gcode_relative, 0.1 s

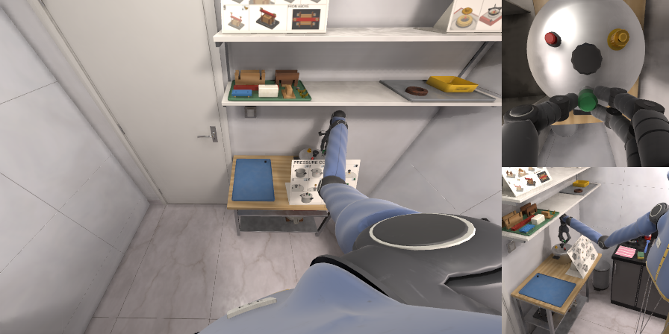R 736 -924 198, 0 -1 -100, 83 -56 1, 18, tips 0 -21 175, 15 21 177, -15 19 177. Base. Head -26 44. Camera 130 -46 951, 64 -31 -70, -44 -90 0

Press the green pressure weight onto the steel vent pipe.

G91 G1 X0.0 Y0.1 Z-2.3 A0.0 B0.0 C0.0 S3.0
